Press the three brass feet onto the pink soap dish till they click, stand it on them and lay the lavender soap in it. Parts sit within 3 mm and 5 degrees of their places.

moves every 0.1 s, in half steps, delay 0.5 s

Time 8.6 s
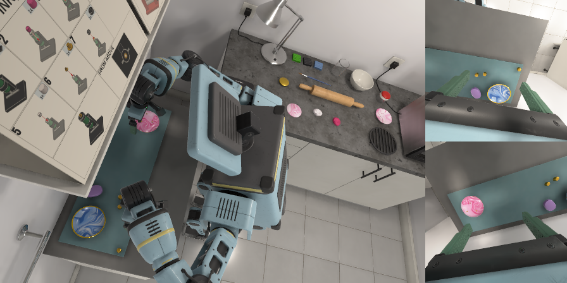C560 R491749394500600500474500403110e534725451 L497758308500600500474500403110e539701243

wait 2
L500500496
L498500492500498500500
L496500486500496502500e510500494
L496498480500494502500e514500492
L495498476500494502500e518502488
L493498470500494504500e518506488
L493498466500492504500e522508483
L493500462500490502500e522508483
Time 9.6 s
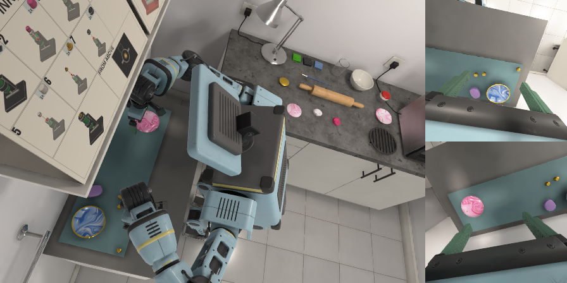C560 R491749394500600500474500403110e534725451 L496759306499600500476500403110e540702242

L495502458500490502500e526510481
L495504456500490504500e528514479
L495504454500490504500e526518479
L497506454500490502500e525520477
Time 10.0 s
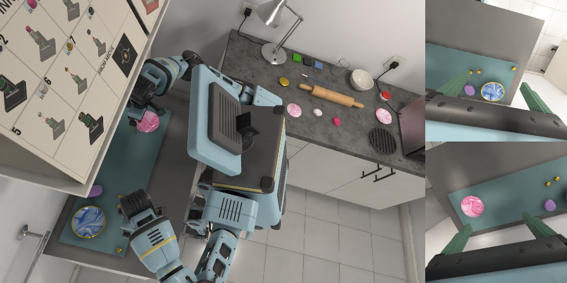C560 R491749394500600500474500403110e534725451 L495758300497600500481500402110e544703238

L499510454502490502500e529522477
L499514454502490502500e527528477
L501518456504490500500e525532477
L501520460504492500500e522532479
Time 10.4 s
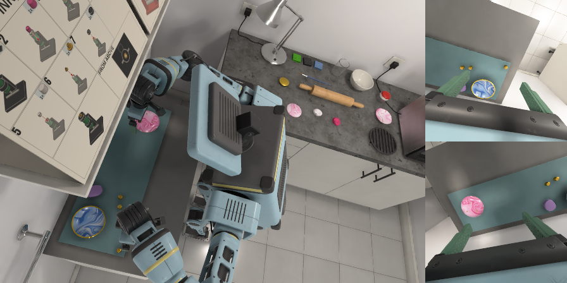C560 R491749394500600500474500403110e534725451 L494759291495600501488500401110e548705235

L501524462504492500500e520534482
L501526468504494498500e516538482
L501530474504496498500e510542484
L499532478504498498500e508542486
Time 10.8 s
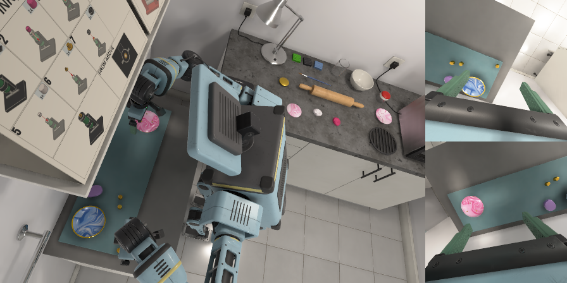C560 R491749394500600500474500403110e534725451 L494762280494600503496503400110e556713229

L500532482504500498500e504542488
L498534490504500498500e498544490
L496534496504502498500e492542494
L494534500502506498500e488540496
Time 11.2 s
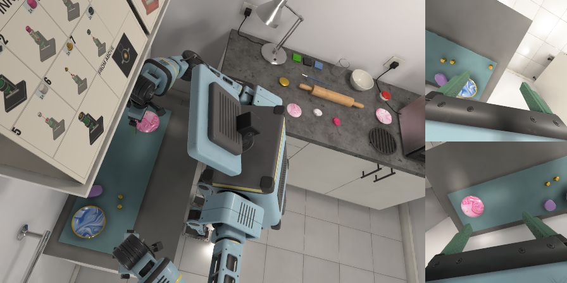C560 R491749394500600500474500403110e534725451 L494768273494600507501507400110e559722224

L494532504502506498500e486538498
L492530508502506498500e482534500
L492528512500508498500e478532503
L490524514498510498500e476526503
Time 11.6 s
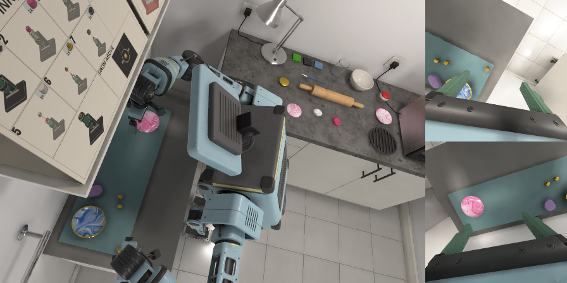C560 R491749394500600500474500403110e534725451 L493775270496599510500510401110e559731222

L490524514498510498500e476522505
L488520514498510498500e476516507
L490518516496510498500e474516509
L488514514496510500500
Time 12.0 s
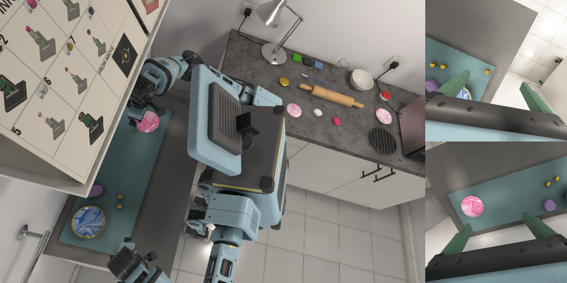C560 R491749394500600500474500403110e534725451 L492782272498599511495511401110e556739222

L488512514496510500500
L490508512494508502500e478508507
L492508512494508502500e480504506
L490506510496508500500e480504506
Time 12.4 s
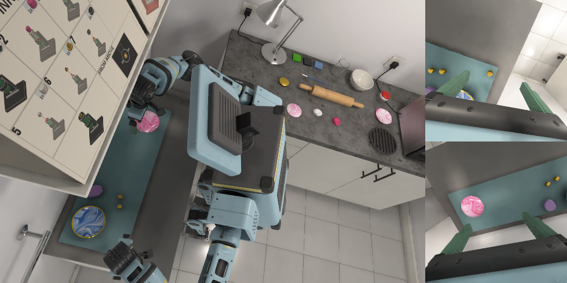C560 R491749394500600500474500403110e534725451 L490786275500600510488510401110e551742223

L492504508496506500500
L492502506494506502500e484502504
L494502506496506500500
L496502504496504500500
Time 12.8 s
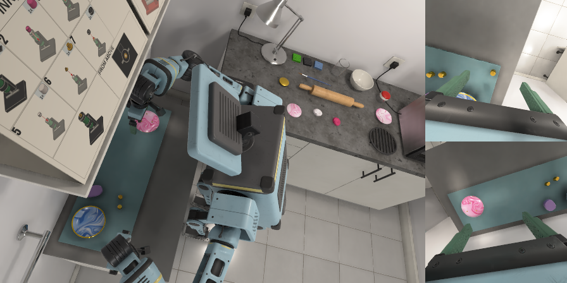C560 R491749394500600500474500403110e534725451 L487789278500600505480505402110e545745226

L496502502
L496500502498502500500
hold
hold
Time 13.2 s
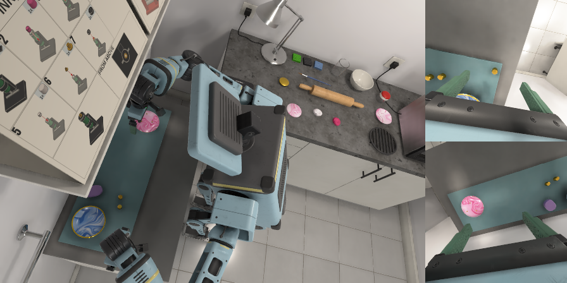C560 R491749394500600500474500403110e534725451 L486789280500600502476502403110e542746227

L500504500
L500520500
L500538500
L500556500
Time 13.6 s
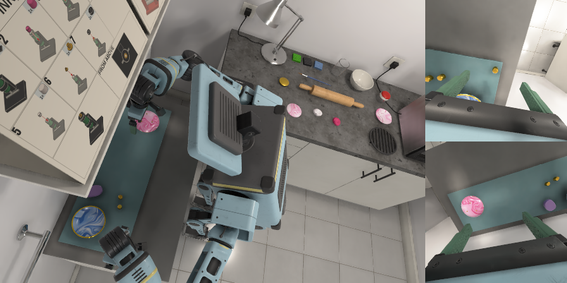C560 R491749394500600500474500403110e534725451 L485790280500600500474500403110e540746228

L500564500
L500554500
L500538500
L500520500
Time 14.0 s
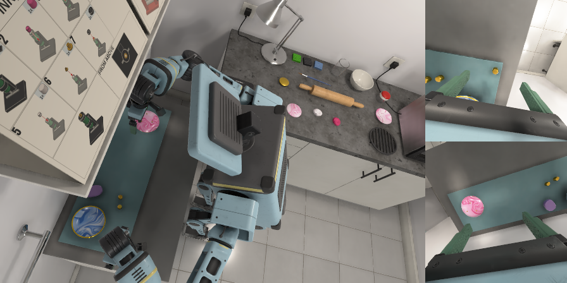C560 R491749394500600500474500403110e534725451 L485793280500600500474500403110e541746228

hold
hold
L500500500500500500460
L500500500500500500460
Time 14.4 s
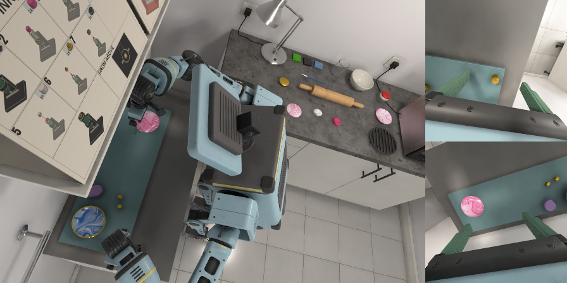C560 R491749394500600500474500403110e534725451 L485806280500600500474500403110e541749228

L500500500500500500460
L500500500500500500460
L500500500500500500460
L500500500500500500460
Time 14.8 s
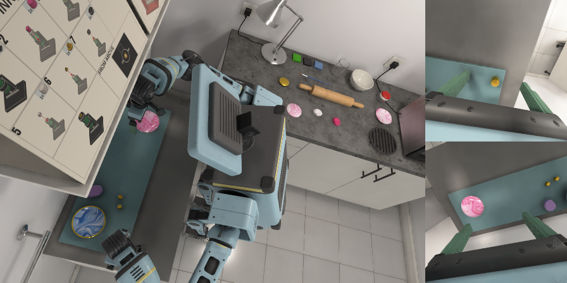C560 R491749394500600500474500403110e534725451 L485806280500600500474500403110e541749228

L500500500500500500460
L500500500500500500466
hold
hold
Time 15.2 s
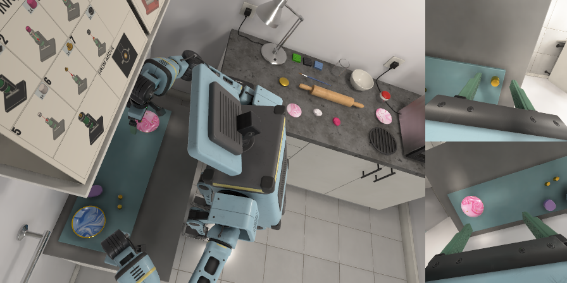C560 R491749394500600500474500403110e534725451 L485806280500600500474500403048e541749228

R500500504500500500460 L500496500
R507498522500500500460e511490522 L500478500
R513496548500500500460e525478547 L500458500
R522494576500500500460e544468573 L500446506
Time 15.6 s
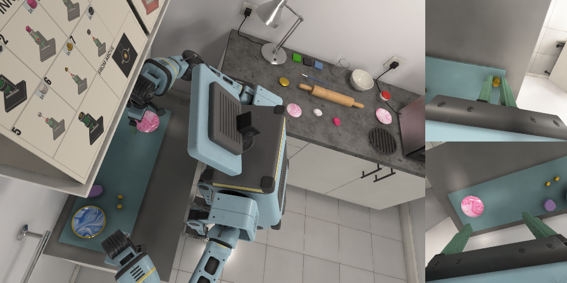C560 R491749394500600500474500403110e534725451 L485806280500600500474500403017e541749228

R526492595500500500464e556464583 L500446518
R526492605e566462582 L505456546
R524492605e572460574 L512468576
R526492605e570478570 L514478594
R530494605e568490564 L514488602
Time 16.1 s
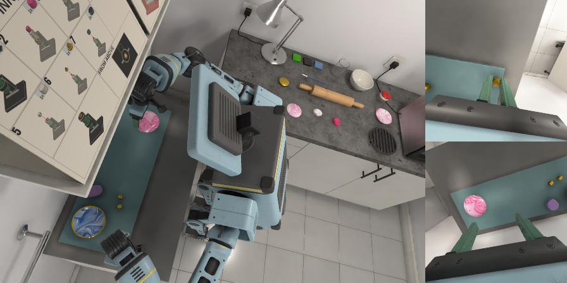C560 R493749402500600501474500403067e539720461 L485800280500600500474500403017e541748228

R530496607e569496560 L514496606
R530494605e563504553 L516500606
R530496605e561512549 L516504606
R530498605 L514506606e436512576
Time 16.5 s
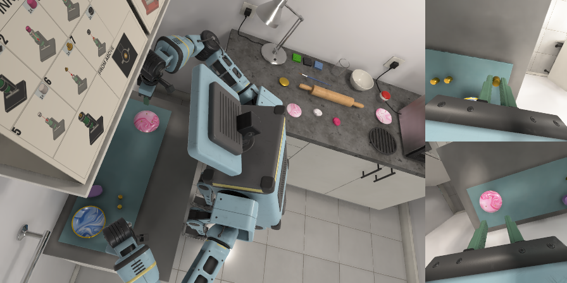C560 R499747425499600500474500403038e554713478 L487791293500600500474500403017e531750234

R528502603 L512504606e440492577
R524508593 L510500606e444484583
R518516566 L510498606e450476585
R509520538 L512498604e456480591
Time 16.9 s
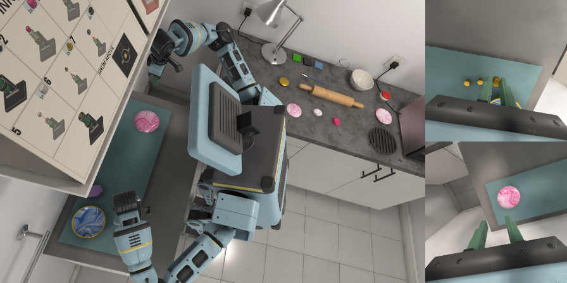C560 R506746448500600500474500403038e569714490 L490790316500600500474500403017e515755248

R502514516 L514496604e462490597
R500506504 L516496604e470494599
L516498604e478476597
L516500604e484474596
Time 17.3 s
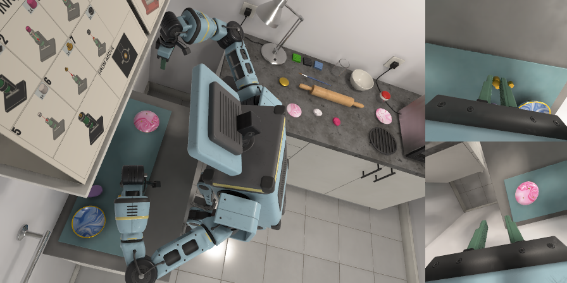C560 R512747470500600500474500403038e579719498 L493791339500600500474500403017e502752267

L516500604e490486600
L514500606
L512500606
L510500602
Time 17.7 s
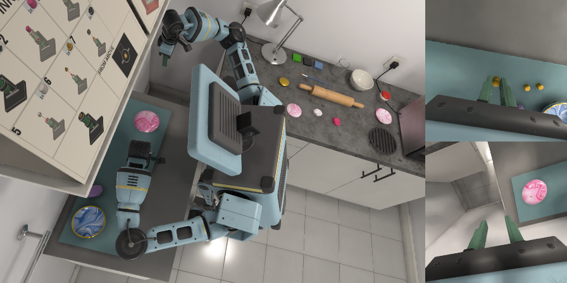C560 R512749473500600500474500403038e580720498 L496790363501600500474500403017e495748289

L510502602
L512504606
L514508606
L516514600
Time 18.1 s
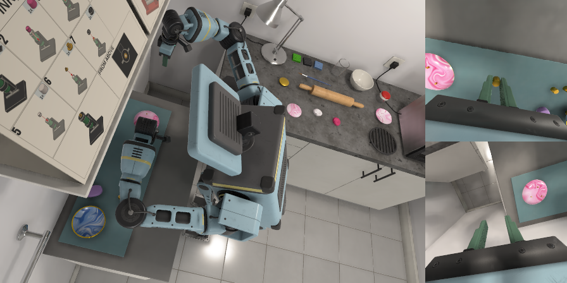C560 R512749473500600501474500403038e580720498 L499790386501600500474500403017e495746313

L510520576
L503522550
L499516524
L498508506
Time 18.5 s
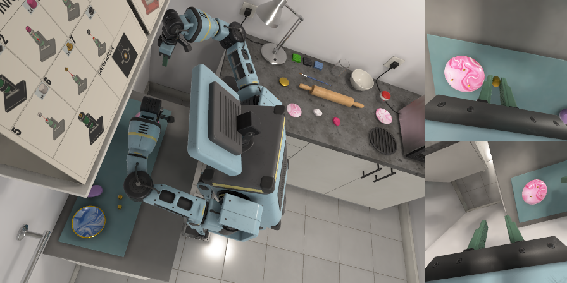C560 R512749473500600501474500403038e580720498 L502791409501600500474500403017e501745335

hold
hold
hold
L500502500
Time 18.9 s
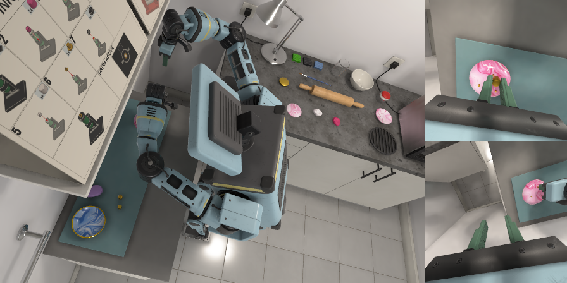C560 R512749473500600500474500403038e580720498 L504795424500600500474500403017e507746347

L498506500
L498510500
L500510500
L500510500
L498510498
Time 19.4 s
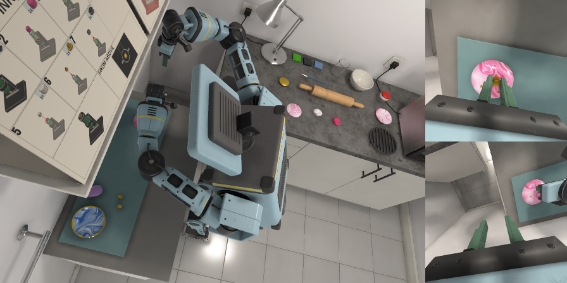C560 R512749473500600500474500403038e580720498 L504796424500600500474500403017e507746347

L498510498
L500508500
L500508500
L500508500
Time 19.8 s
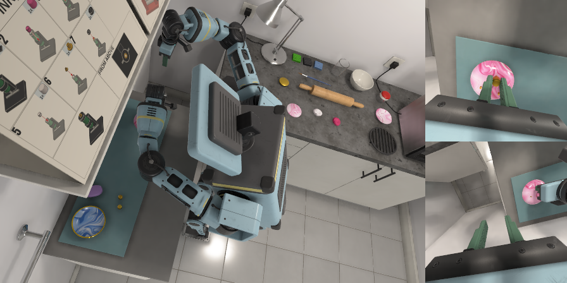C560 R512749473500600500474500403038e580720498 L504798424500600500474500403017e507747347

L500510500
L500500500
hold
hold
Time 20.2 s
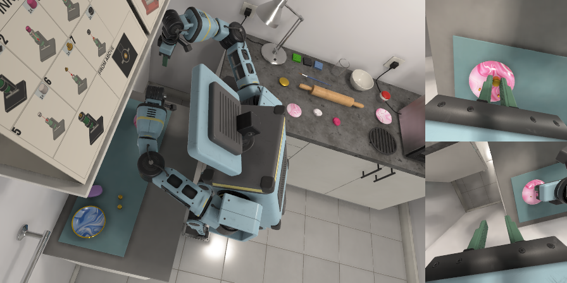C560 R512749473500600500474500403038e580720498 L503800424500600500474500403017e507748347

hold
hold
hold
hold
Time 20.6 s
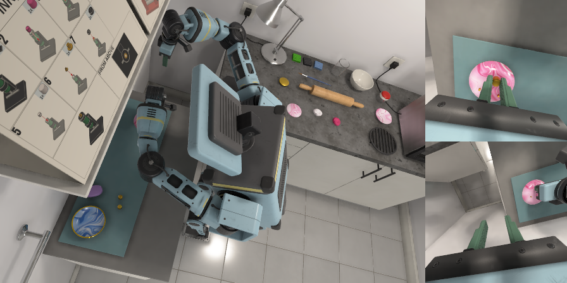C560 R512749473500600500474500403038e580720498 L503800424500600500474500403017e507748347

L502498500
L504498500
L502500500
L500504500
L500508500
L500510500
L500508500
L500506500
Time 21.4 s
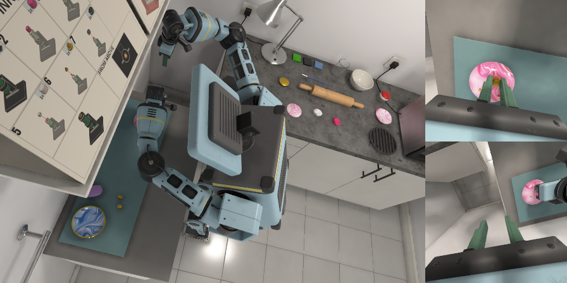C560 R512749473500600500474500403038e580720498 L504799424500600500474500403017e507748347

L500508500
L500510502
L500500500
hold
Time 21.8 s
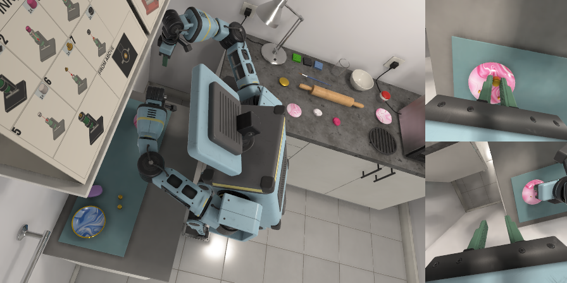C560 R512749473500600500474500403038e580720498 L504801424500600500474500403017e507749347

hold
hold
hold
hold
L500500502500500500521
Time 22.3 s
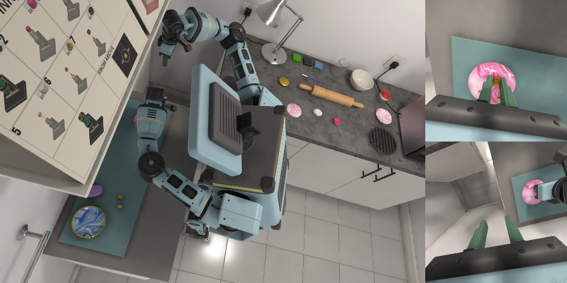C560 R512749473500600500474500403038e580720498 L504801424500600500474500403017e507749347

hold
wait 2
L500496500
L500480498
L500462496
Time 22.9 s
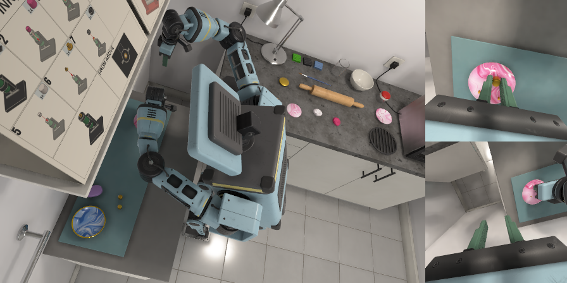C560 R512749473500600500474500403038e580720498 L504801424500600500474500403031e507749347

L498462488500502502500
L493468476502506502500
L485478450502512502500
L478486422504518504500
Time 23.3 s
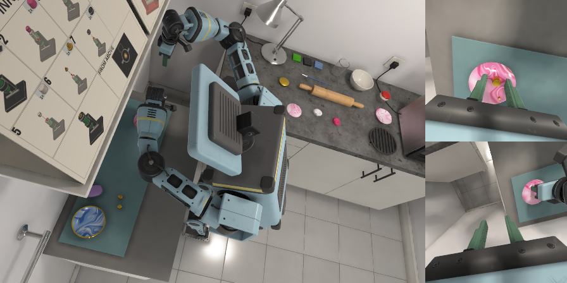C560 R512749473500600500474500403038e580720498 L504801424500600500474500403038e507748347

L474494407504524506500
L472498403504524506500
L472500403504524506500
L474502403504526506500
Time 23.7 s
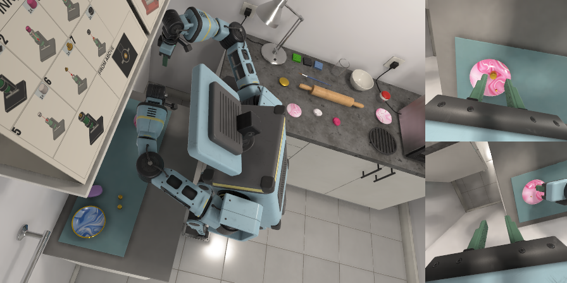C560 R512749473500600500474500403038e580720498 L503793420499600501471501404038e503745340

L474502401504526506500
L474500401504524506500
L474500401504524506500
L474500401504524506500
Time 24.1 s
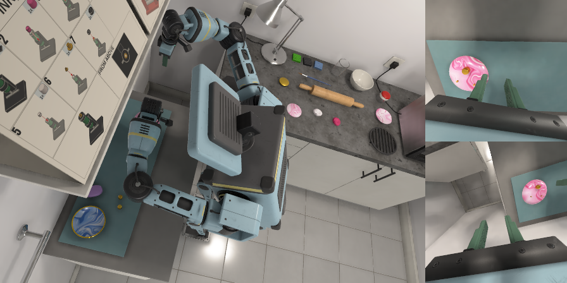C560 R512749473500600500474500403038e580720498 L498791402495600505457502410038e497745323

L474500403504524506500
L474500403504524506500
L474502401504524506500
L474504401504524506500
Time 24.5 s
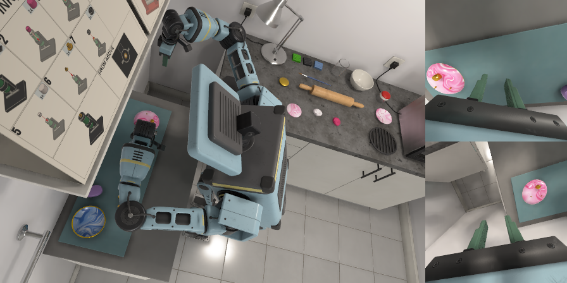C560 R512749473500600500474500403038e580720498 L491791378491599511438503421038e495747292

L476508405504522506500
L478512414504520506500
L485518440502516504500e541500443
L491524466502510502500
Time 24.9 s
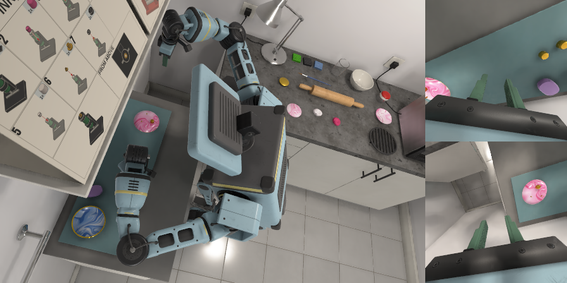C560 R512749473500600500474500403038e580720498 L485792356489598517424502435038e502748267

L496514486
hold
L500500500
hold
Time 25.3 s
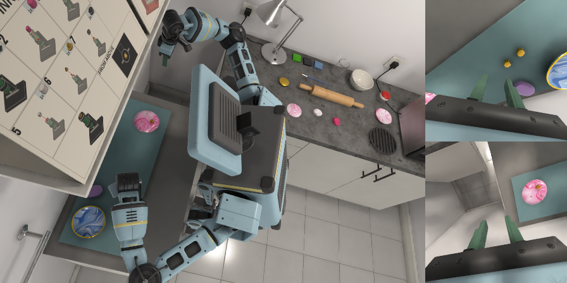C560 R512749473500600500474500403038e580720498 L480794336487597522415501448038e513749250

L500504500
L498522494
L496538490
L498542492
L500536498
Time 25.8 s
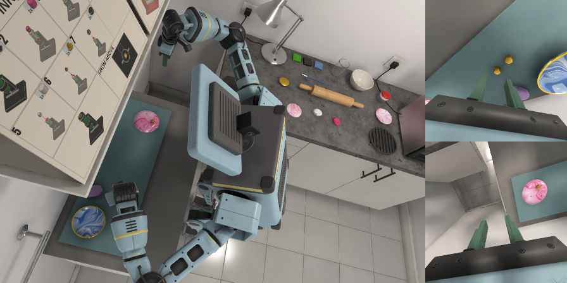C560 R512749473500600500474500403038e580720498 L480796333487596523413501450038e514750248

L500520500
L500506500
hold
L500500500500500500462
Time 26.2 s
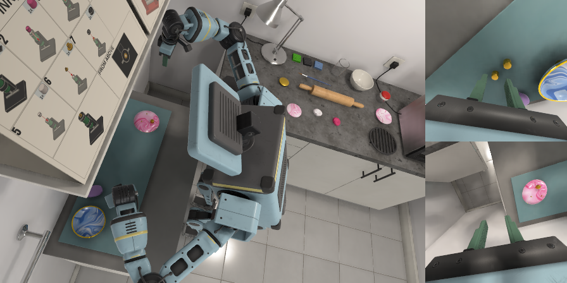C560 R512749473500600500474500403038e580720498 L479803331488597523413501450038e515752247

hold
hold
hold
L500496500
L500478500
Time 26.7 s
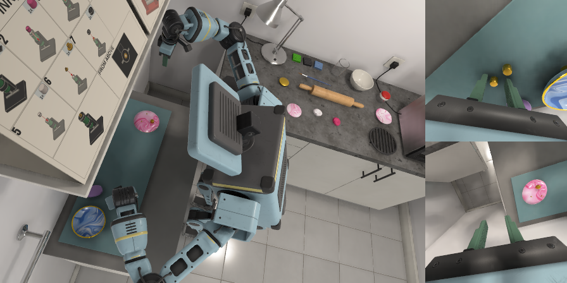C560 R512749473500600500474500403038e580720498 L479806331487596523413501450038e516753247

L500456502
L502444508
L503442522
L509454552e467480539
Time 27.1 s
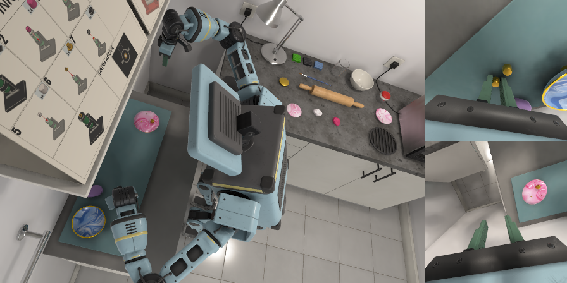C560 R512749473500600500474500403038e580720498 L479806331488597523413501450017e516753247

L516470584
L518484602
L519490608
L519496610
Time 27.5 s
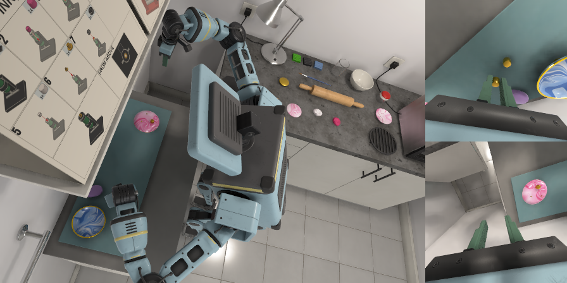C560 R512749473500600500474500403038e580720498 L480796333487596523413501450017e514750249

L517500610
L517502612e468494605
L521502612e476492607
L523502610e485494608
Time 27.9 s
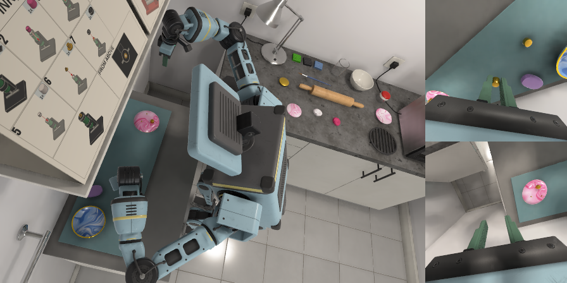C560 R512749473500600501474500403038e580720498 L483790352488597523413501450017e502748267

L520502608
L519500610
L519498614
L521498612
